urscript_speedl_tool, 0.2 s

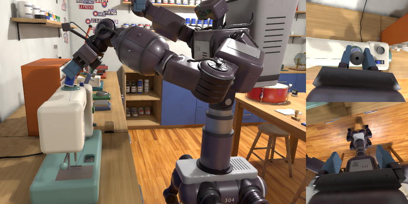R -66 -119 1176, 0 100 0, -17 0 99, 94. L -259 118 783, -71 70 -6, -9 -1 100, 31. Camera 445, 1 26 97, 100 -3 0

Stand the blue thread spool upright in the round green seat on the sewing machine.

speedl(in_tool([0.000, 0.000, 0.000, 0.00, 0.00, 0.00]), a=5) # right
rq_move(0) # right
speedl(in_tool([-0.024, -0.002, 0.007, 0.00, 0.00, 0.00]), a=5) # left
rq_move(194) # left
